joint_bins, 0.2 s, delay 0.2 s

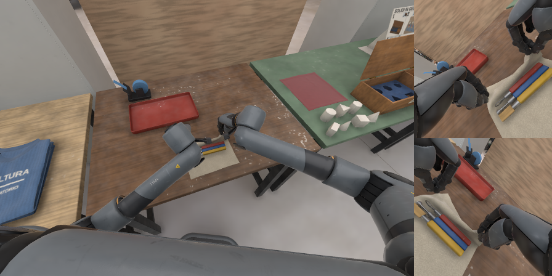R joints 39 42 -62 106 30 -55 41, 562 -27 60, 2 1 -100, 84 55 2, 0, tips 17 44 121, 24 56 124, 6 51 122, -14 43 57. L joints 5 22 -39 117 -12 -85 58, 497 126 60, 1 1 -100, -97 -23 -1, 0, tips 16 -43 123, 24 -52 125, 6 -50 124, -13 -42 58. Torso joints 709. Base. Head 6 54. Camera 123 7 634, 58 6 -81, 10 -100 0

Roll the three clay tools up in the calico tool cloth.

128 128 128 128 128 128 128 1 128 128 128 128 128 128 128 128 128 128 128 128 132 128 130 122 133 133 125 31 128 144 130 129 113 129 128 114 130 128 128 132 128 128 128 128 128 128
